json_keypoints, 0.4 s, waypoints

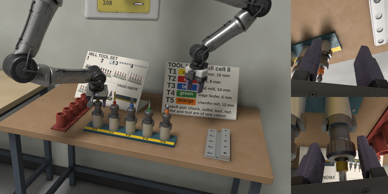R -48 -84 143, -38 10 -92, -24 -97 -1, 50. L 60 360 239, 0 0 -100, 87 50 0, 50. Base. Camera 1295 -259 736, -88 27 -38, 27 96 6
{"right": {"points": [-2.1, -96.4, 253.4, -39.7, -49.8, 143.6, -56.3, -118.0, 142.8]}, "left": {"points": [59.4, 360.0, 358.9, 90.0, 377.3, 238.9, 29.1, 342.4, 238.9]}, "base": [0.0, 0.0, 0.000]}

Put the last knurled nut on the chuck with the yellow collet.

{"right": {"points": [-0.1, -76.0, 253.3, -50.9, -53.8, 143.5, -45.0, -107.7, 143.2]}, "left": {"points": [59.3, 360.1, 359.1, 89.9, 377.4, 239.1, 29.0, 342.4, 239.1]}, "base": [-0.1, -0.1, 0.000]}
